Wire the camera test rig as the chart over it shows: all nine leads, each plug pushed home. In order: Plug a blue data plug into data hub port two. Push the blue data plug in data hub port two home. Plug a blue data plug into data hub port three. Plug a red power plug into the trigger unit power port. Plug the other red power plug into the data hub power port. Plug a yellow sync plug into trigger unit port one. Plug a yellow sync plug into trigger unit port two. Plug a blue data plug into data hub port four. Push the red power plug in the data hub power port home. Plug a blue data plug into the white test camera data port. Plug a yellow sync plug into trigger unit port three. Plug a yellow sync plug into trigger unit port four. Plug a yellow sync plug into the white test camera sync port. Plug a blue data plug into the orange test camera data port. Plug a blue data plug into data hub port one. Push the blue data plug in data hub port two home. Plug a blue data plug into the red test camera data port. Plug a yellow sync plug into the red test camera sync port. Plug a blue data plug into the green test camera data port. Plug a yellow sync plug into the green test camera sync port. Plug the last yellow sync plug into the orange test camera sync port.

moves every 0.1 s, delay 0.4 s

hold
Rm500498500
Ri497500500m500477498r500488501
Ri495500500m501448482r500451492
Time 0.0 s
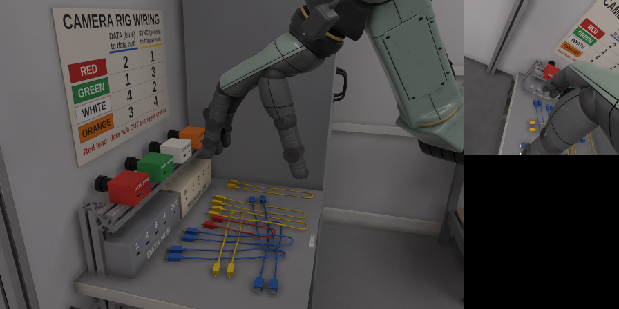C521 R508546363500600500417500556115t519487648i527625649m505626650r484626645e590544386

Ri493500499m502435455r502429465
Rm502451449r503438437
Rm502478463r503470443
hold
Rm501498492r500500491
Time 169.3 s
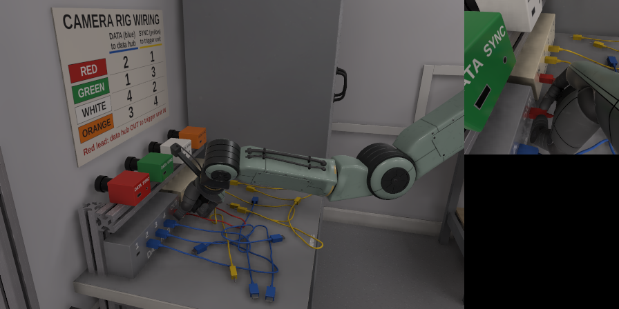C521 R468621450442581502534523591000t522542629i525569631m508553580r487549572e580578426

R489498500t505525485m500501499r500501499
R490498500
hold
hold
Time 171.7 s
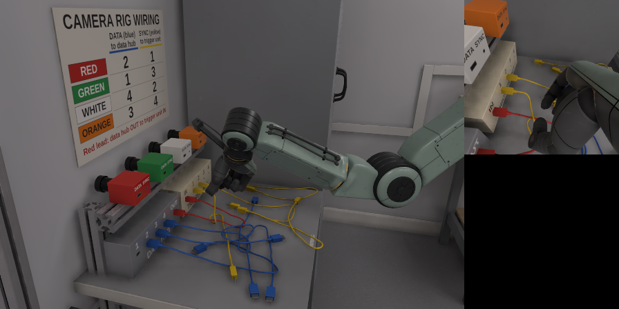C521 R493607459457590513550511586008t522537628i524576630m508553589r487548580e585584427

hold
R500500500
Re501496500
Re503493500
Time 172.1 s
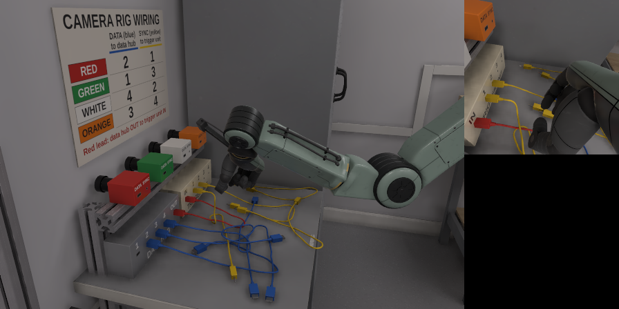C521 R497607461462591515553508585008t522537628i524576630m508553589r487548580e586585429

R500501500e504491500
Re504489500
Re504487500
Re505486500
Re505485500
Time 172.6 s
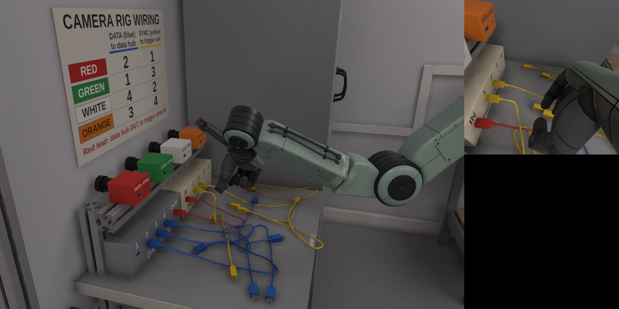C521 R497607461462591515553508585008t522537628i524576630m508553589r487548580e586584429

Re504485500
Re504485500
Re503486500
R500499500e503487500
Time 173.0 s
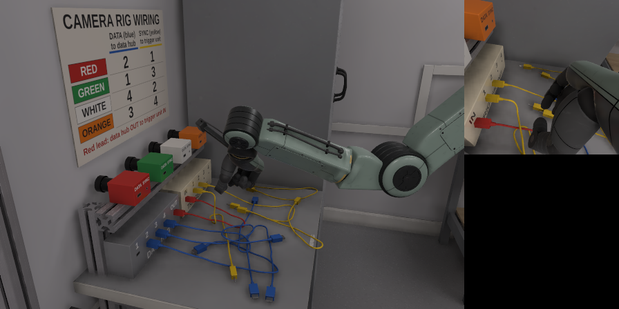C521 R497607461462591515553508585008t522537628i524576630m508553589r487548580e588578429

Re502490500
Re501493500
R500499500
hold
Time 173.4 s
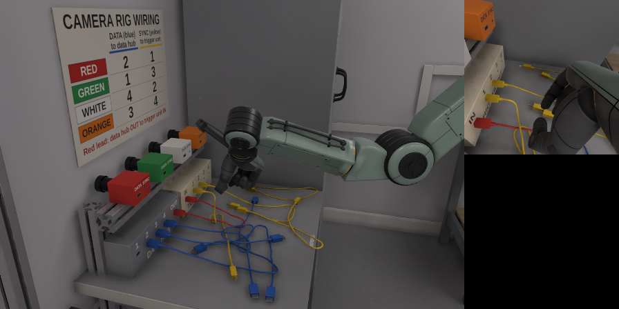C521 R497607461462591515553508585008t522537628i524576630m508553589r487548580e590571429

hold
hold
R516504509502503495500
R529511517504506490500
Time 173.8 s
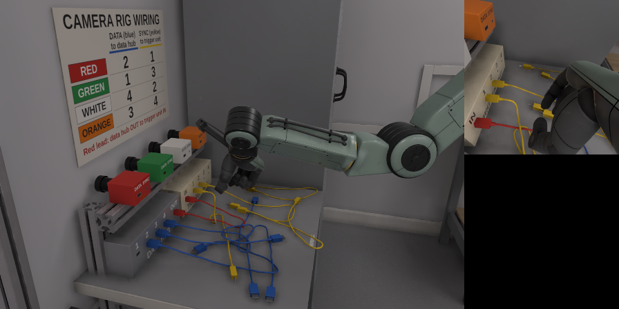C521 R497607461462591515553508585008t522537628i524576630m508553589r487548580e590568429

R525518515502505489500
R514521509500503490500
R506514504
hold
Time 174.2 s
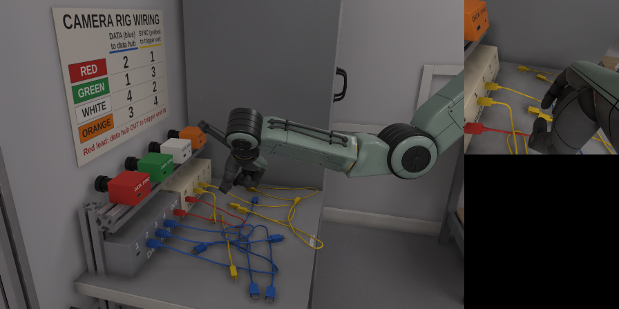C521 R502609464468593518556503583008t522537628i524576630m508553589r487548580e591568429

hold
hold
R500500500
R500500500500500499500
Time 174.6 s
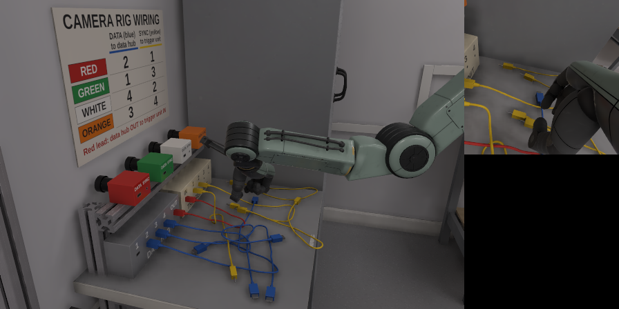C521 R508616468479596520559496581008t522537628i524576630m508553589r487548580e591569431

R501506501500499500500
R502517503501498501500
R504524504501498501500
R503523504
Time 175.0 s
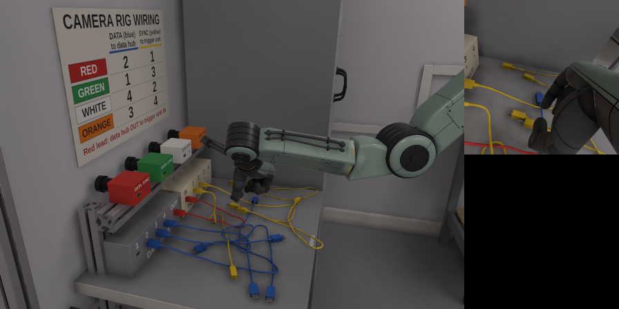C521 R508616468479596520559496581008t522537628i524576630m508553589r487548580e591569431

R502520503
R501516502
R500511501
R500504500
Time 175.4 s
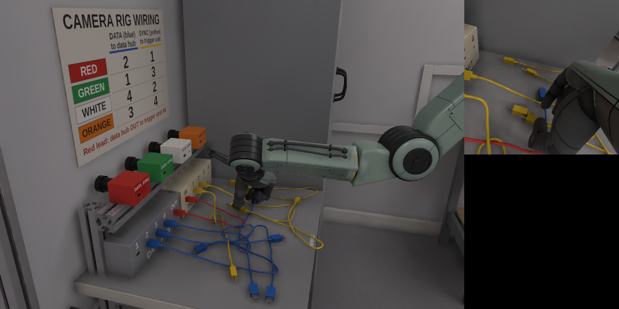C521 R509623469478595520557496582008t522537628i524576630m508553589r487548580e593570431

hold
hold
hold
Rt500502500i500497500
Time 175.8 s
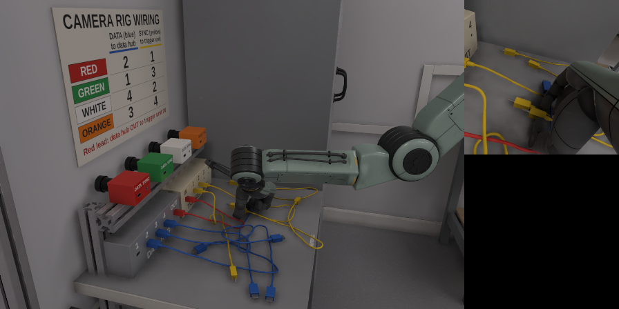C521 R509630470478595520557496582008t522537628i524576630m508553589r487548580e593571432

Rt500504500i501495500
hold
Ri501495500
Rt500502500i500495500
Rt500502500i500495500
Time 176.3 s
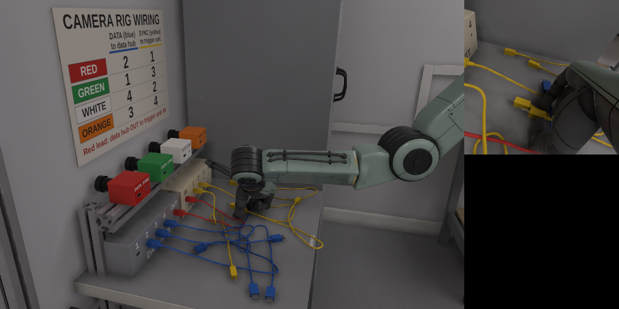C521 R509630470478595520557496582008t522537629i524575630m508553589r487548580e594571431

Rt500498500i500499500
Rt500503498i501495497m500500499r500500499
Rt501508496i502491495m500499496r500500496
Rt501512495i502489494
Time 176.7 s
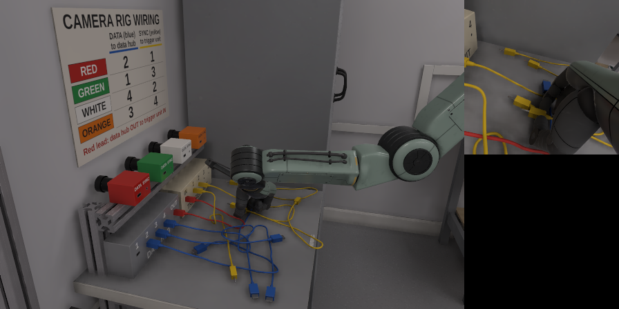C521 R509630470478595520557496582001t522541629i524570631m508553589r487548580e594571431

Rm500500496r500500496
Rm500500496r500500497
Rm500500496r500500497
Rm500500496r500500497
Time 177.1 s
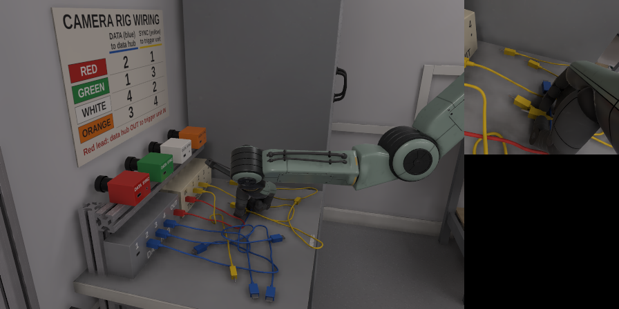C521 R509630470478595520557496582000t522541628i525567630m508553588r487548579e594571431

Rm500500496r500501497
R500498500
R501494500m500500496r500501497
R503489499
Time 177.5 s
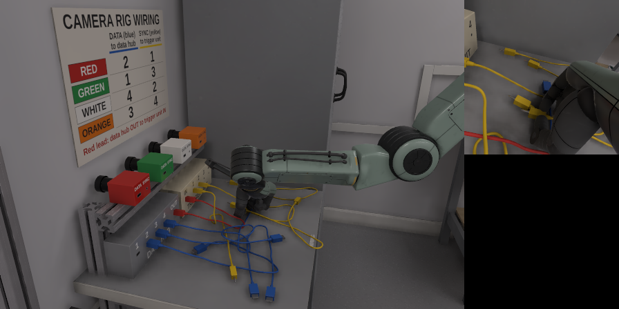C521 R509630470478595520557496582000t522541628i525568630m508552583r487548574e594571431

R504486499m500501498r500501497
R504489499
hold
Rm500501499r500501499
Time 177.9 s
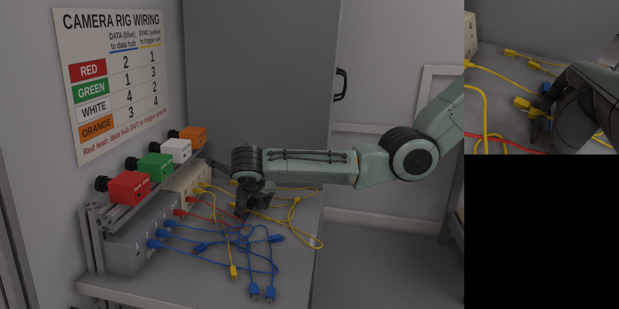C521 R509628470478595520557496582000t522541628i525568630m508552578r487549571e594571431

hold
hold
R509492499501497500500
R519484498501494501500
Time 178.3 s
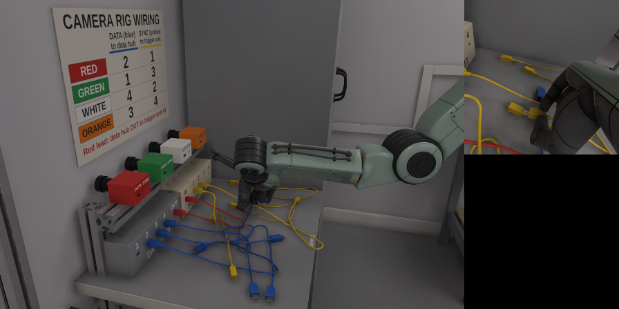C521 R511624469478595520557496582000t522541628i525568630m508553576r487550568e595573431

R524488497502492502500
R525496497503492502500
R523507497502493501500
R519514498502494501500
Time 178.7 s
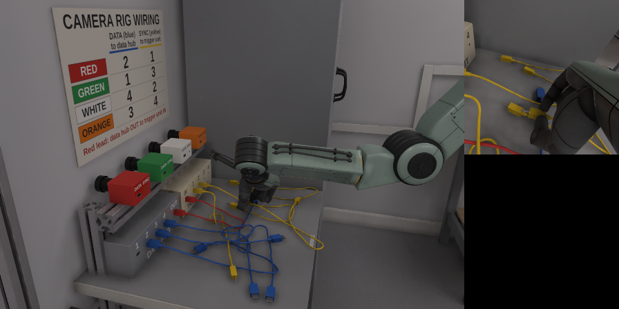C521 R512623469477595520555495583000t522541628i525568630m508554576r487551567e598574431

R514517499502496501500
R508515499501498500500
R504513500
R501511500
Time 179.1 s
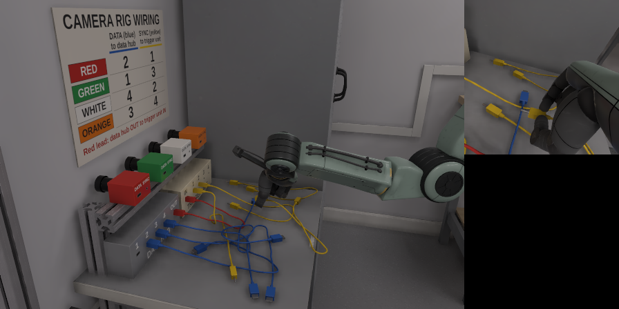C521 R522621468472594520545495589000t522541628i525568630m508554576r487551567e613584431

R500507500500500500500
hold
hold
Rt501509496i501491496
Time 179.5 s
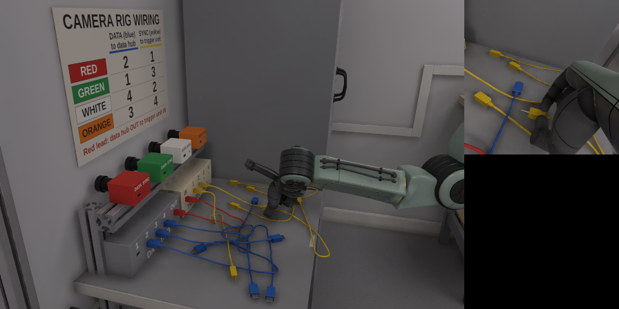C521 R526627468471594520542493591000t522541628i525568630m508554576r487551567e619587430

Rt501504498i501496498
Rt500499500i500501500
hold
Rt500499500i500501500
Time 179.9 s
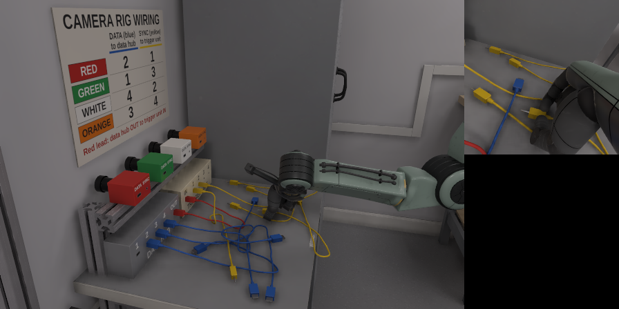C521 R526629468471594520542493591000t522541628i525568630m508554576r487551567e619587430

Rt500499500i500501500
Rt500498500i500502500
Rt500493500i499508499m500499503r500499502
Ri499508499m500499507r500499506
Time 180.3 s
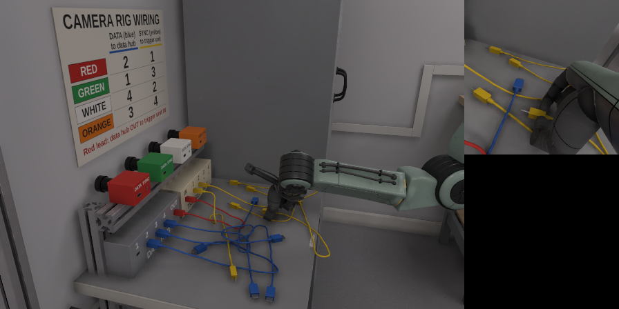C521 R526629468471594520542493591002t522540629i524569631m508554576r487551567e619587430

Rt500496500i499506500r500498509
Rt500501500m500500507r500498508
Rm500500507r500499506
R500499500m500500506r500499504
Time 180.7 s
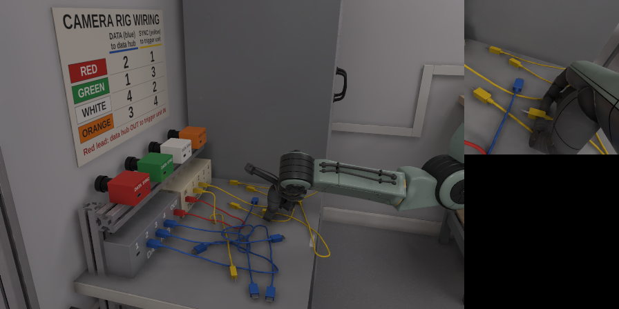C521 R526629468471594520542493591008t522536629i524574630m508553577r487551568e619587430

R500494500m500500504
R500489500
R500483501501497499500
R499477503503493497500
